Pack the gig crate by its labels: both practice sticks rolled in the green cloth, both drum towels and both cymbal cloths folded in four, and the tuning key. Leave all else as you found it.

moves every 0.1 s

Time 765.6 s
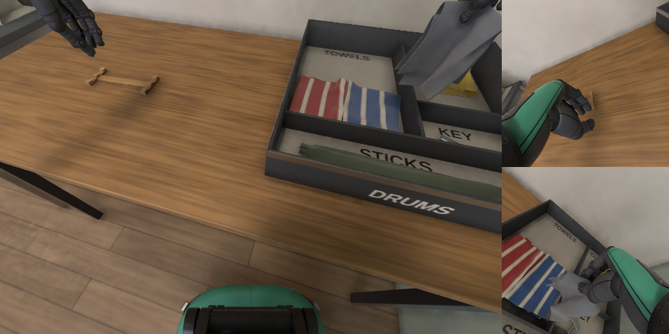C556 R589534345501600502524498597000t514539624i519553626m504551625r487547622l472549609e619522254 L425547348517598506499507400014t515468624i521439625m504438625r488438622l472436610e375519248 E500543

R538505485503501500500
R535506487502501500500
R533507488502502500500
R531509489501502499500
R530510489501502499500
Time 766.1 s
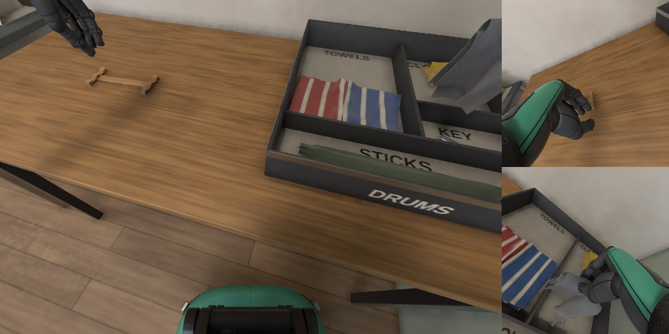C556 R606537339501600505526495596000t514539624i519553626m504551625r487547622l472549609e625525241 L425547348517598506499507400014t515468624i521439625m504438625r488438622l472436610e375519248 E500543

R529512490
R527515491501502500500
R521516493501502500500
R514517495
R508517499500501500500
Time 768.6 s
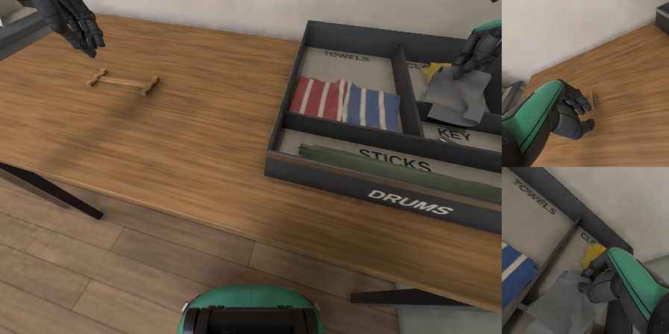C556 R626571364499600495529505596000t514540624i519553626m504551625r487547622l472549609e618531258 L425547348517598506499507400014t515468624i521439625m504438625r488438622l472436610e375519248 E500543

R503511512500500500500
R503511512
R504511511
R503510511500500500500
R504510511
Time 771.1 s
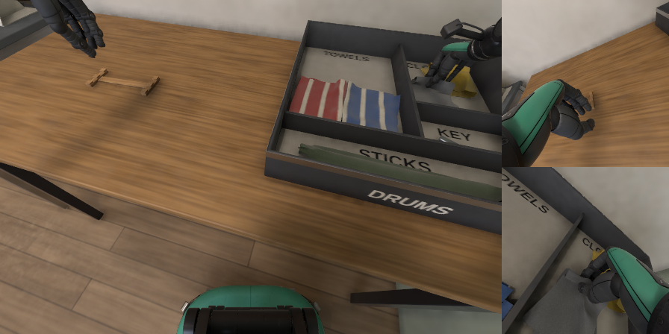C556 R630589381502600505529495596000t514540624i519553626m504551625r487547622l472549609e606538273 L425547348517598506499507400014t515468624i521439625m504438625r488438622l472436610e375519248 E500543

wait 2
Rt503514494i501490496m501498498r500504500l500503501
Rt502502499i502500499m500505500r500508500l500507500
Rt501493500i501508499m500510500r499518502l501510500
Rt500491501i500509499m500510500r500512500l500511500
Ri500508500l499508500
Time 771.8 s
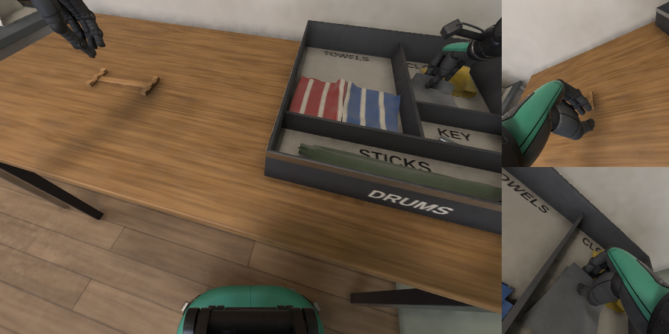C556 R630589381502600505529495596010t515534624i521560625m504560625r487562623l473560609e606538273 L425547348517598506499507400014t515468624i521439625m504438625r488438622l472436610e375519248 E500543

Ri500503501l500505500
Rt500499500
Ri500499500r500501500
hold
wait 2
R502498503502500500500
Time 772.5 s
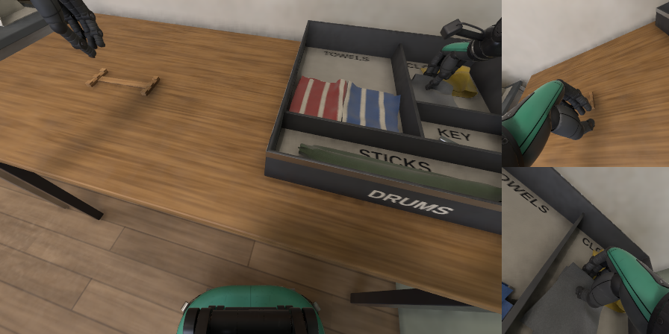C556 R631589382502600505529495596016t515531624i521562625m504563625r487563622l473565609e606538273 L425547348517598506499507400014t515468624i521439625m504438625r488438622l472436610e375519248 E500543

R503497506504500499500e500497501
R502496507505500498500
R501494507506500498500
R502493506506500498500
R503491506506500499500
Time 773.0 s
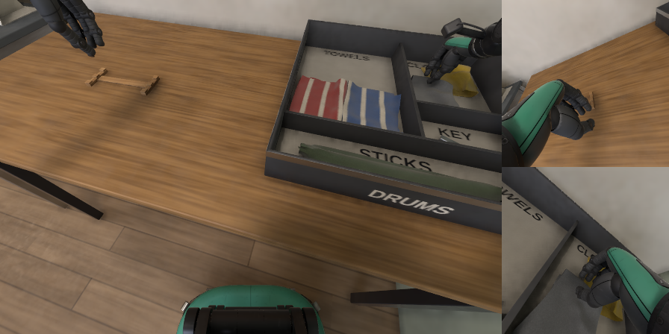C556 R632586385504599513528486595016t515531624i521562625m504563625r487563622l473565609e607537273 L425547348517598506499507400014t515468624i521439625m504438625r488438622l472436610e375519248 E500543

R502487506507500498500
R502483506508500498500
R501479506508500498500
R502476504506500498500
R501474498
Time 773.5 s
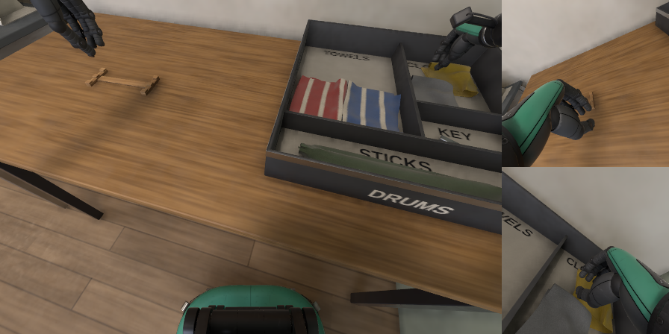C556 R633576388508596526528473592016t515531624i521562625m504563625r487563622l473565609e609536270 L425547348517598506499507400014t515468624i521439625m504438625r488438622l472436610e375519248 E500543

R501473491499500500500
R501473482496500501500
R502473476495500502500
R502476471494500502500
R501479469494500502500
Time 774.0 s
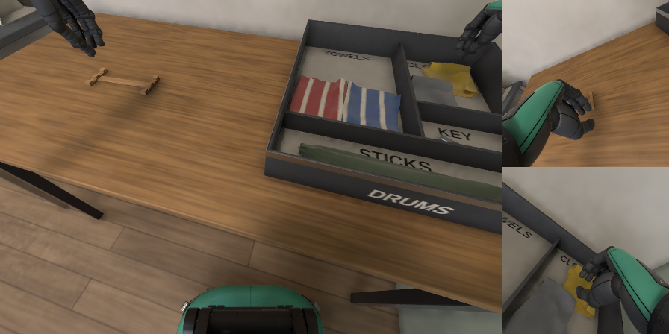C556 R633564378506598519528480594016t515531624i521562625m504563625r487563622l473565609e615531263 L425547348517598506499507400014t515468624i521439625m504438625r488438622l472436610e375519248 E500543

R500482468494500502500
R501484468494500502500
R500486466495500502500
R499488464495499502500
R499490461494499502500
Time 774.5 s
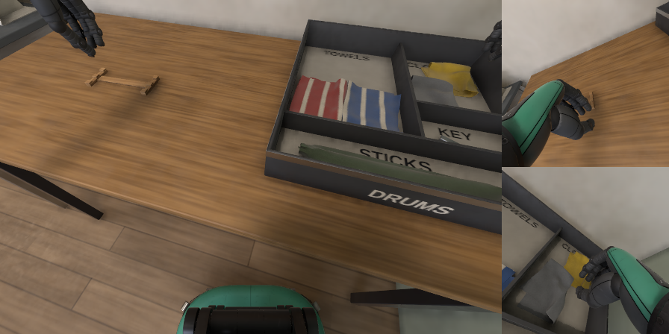C556 R633556361503599511529488595016t515531624i521562625m504563625r487563622l473565609e622529250 L425547348517598506499507400014t515468624i521439625m504438625r488438622l472436610e375519248 E500543

R499492463494500502500
R499496475
hold
hold
hold
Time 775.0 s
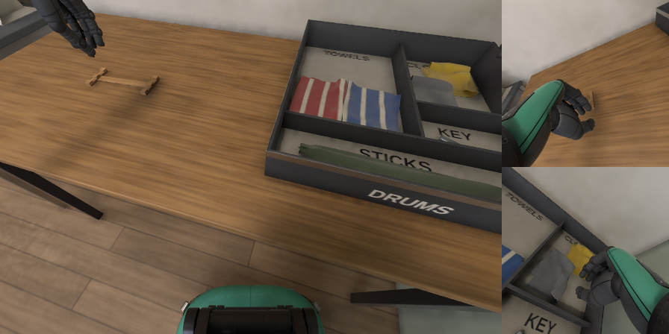C556 R633555352502600507529493595016t515531624i521562625m504563625r487563622l473565609e624529243 L425547348517598506499507400014t515468624i521439625m504438625r488438622l472436610e375519248 E500543

hold
R493489488500499500500t500497500i500504500m500503500r500503500l500504500 L501498497t500503500i500497500m500497500r500496500l500497500
R485480476501498500500t500491500i500509500m500509500r500509500l500509500 L503496494501500500500t500509500i500491500m500491500r500491500l500492500
R479474468t500486500i500514500m500514500r501510500l500513500 L503495492502500500500t500514500i500486500m500487500r500487500l500489500
R477476467501498500500t500483500i500516500m500516500r501512500l501513500 L502494492t500517500i500484500m500484500r500486500l500485500
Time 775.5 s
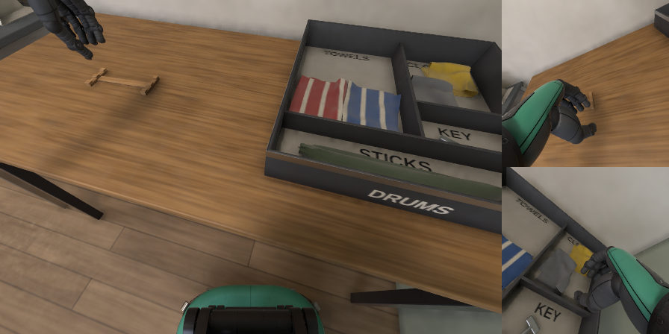C556 R627548343502600508527491596039t515520624i521574626m504575625r488573622l472576609e626528237 L426546346517598508499508400037t515479624i521427625m504427625r487427622l472426610e375519247 E500543

R476478469501498500500t500483500i500517500m500517500r500513500l500517499 L502495493501500500500t500517500i500483500m500483500r500484500l500482499
R476481471501498500500t500482500i500517500m500517500r500516500l500517497 L503495493501500500500t500518500i500483500m500483500r500482500l500483498
R475483471500498500500t500483500i500517500m500517500r500518500l499515495 L503495493t500518500i500484500m500483500r500482499l500485496
R473484469500497500500m500511500r500515499 L502495493501500500500t500513500i500488500m500488500r500487499l500490496
R471485468501497500500 L501495494502500499500
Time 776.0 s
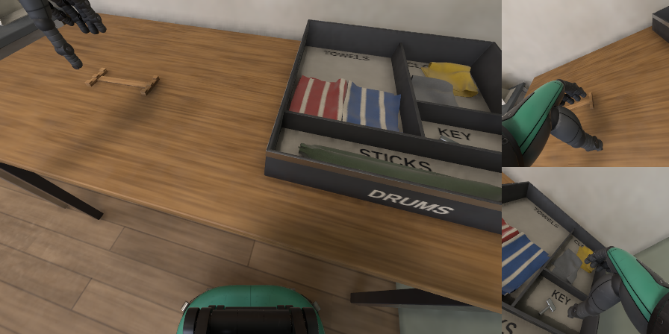C556 R614539328503599510524489597089t515495624i521599626m504599625r488598622l472599605e627527225 L427543343517598510499510401088t514505625i521402625m504402625r487401621l472402606e374520244 E500543

R470487469501497500500e501503483 L502495494
R468488470501497500500 L502495494501500500500
R467489471500497500500 L502496495
R465489471500497500500 L502494495501500500500
R464491470500497500500 L501494494502500500500
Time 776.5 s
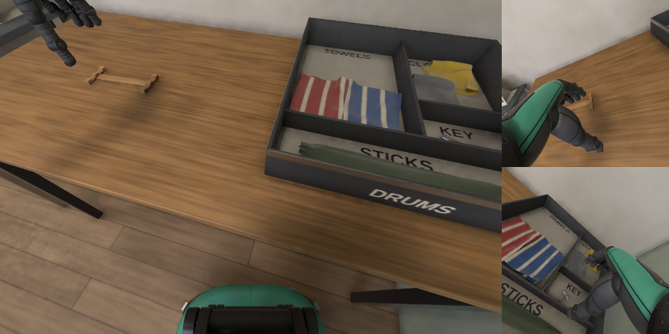C557 R598532314503599513519487597090t515494624i521600626m504599625r488599621l472599605e627527217 L429540340518598512499512401090t514506625i521401625m504401625r487400621l472401605e373520242 E500543

R462493470501496501500 L501494494
R464495472501496501500 L501495495501500500500
R476497482
R490499493
hold
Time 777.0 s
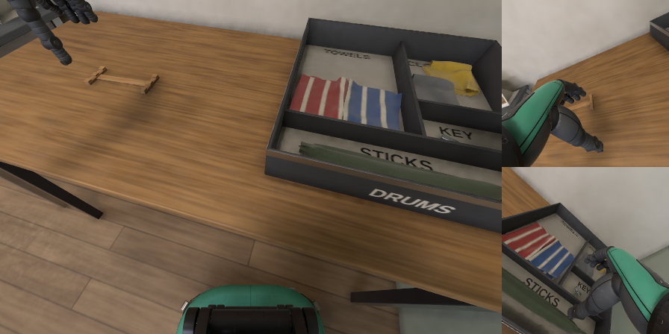C557 R586531305502599514515486598090t515494624i521600626m504599625r488599621l472599605e627527214 L429538338517598513499514401090t514506625i521401625m504401625r487400621l472401605e373521241 E500543

hold
hold
hold
hold
hold
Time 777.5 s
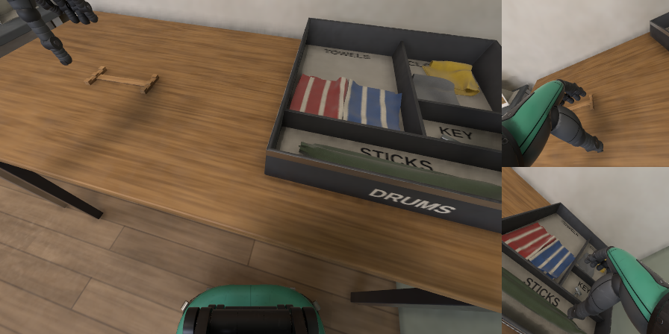C557 R586531305502599514515486598090t515494624i521600626m504599625r488599621l472599605e627527214 L429539338517598513499514401090t514506625i521401625m504401625r487400621l472401605e373521241 E500543

hold
hold
hold
hold
hold
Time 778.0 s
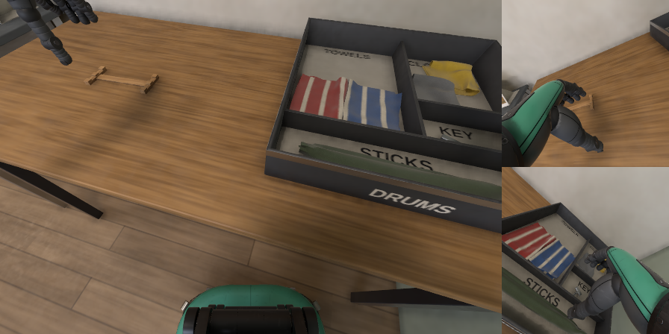C557 R586531305502599514515486598090t515494624i521600626m504599625r488599621l472599605e627527214 L429539338517598513499513401090t514506625i521401625m504401625r487400621l472401605e373521241 E500543

done
